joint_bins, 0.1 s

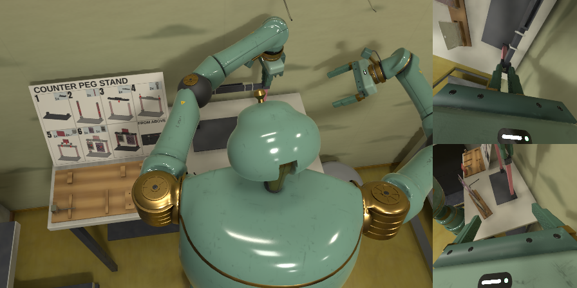R joints 76 50 -70 70 -78 94 70, 543 -237 230, -5 82 -57, 100 5 0, 110. L joints 94 -5 -79 48 121 -119 23, 567 -20 231, 0 0 -100, 93 37 0, 14. Torso joints 359. Base. Camera -277 90 1232, 51 3 -86, 6 -100 0

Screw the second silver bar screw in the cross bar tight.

128 128 128 128 128 128 128 255 128 129 128 130 128 128 127 0 128 128 128 128
